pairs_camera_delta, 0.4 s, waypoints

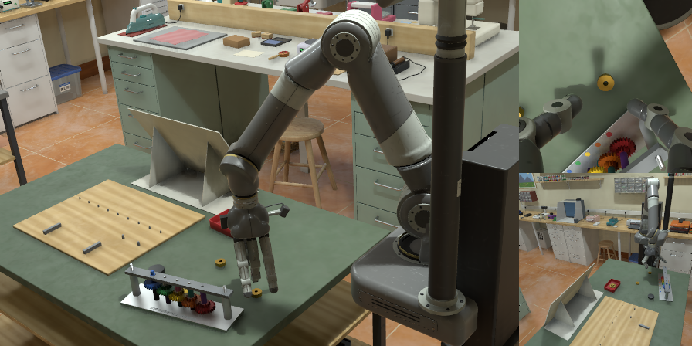R -17 229 1728, 8 90 43, 17 41 -90, 52, tips 0 -39 176, 30 125 157, 0 36 178, -30 124 158. Base. Camera 1042, -8 -90 -43

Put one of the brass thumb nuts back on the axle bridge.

position x=+7 y=+33 z=+15 rotation rx=-0.2 ry=-2.9 rz=-1.4 thumb thumb_x=+0 thumb_y=+0 thumb_z=+0 index index_x=+0 index_y=+1 index_z=+0 middle middle_x=+0 middle_y=+0 middle_z=+0 ring ring_x=+0 ring_y=+2 ring_z=-2 | base forward=+0 left=+0 turn_left=+0.0
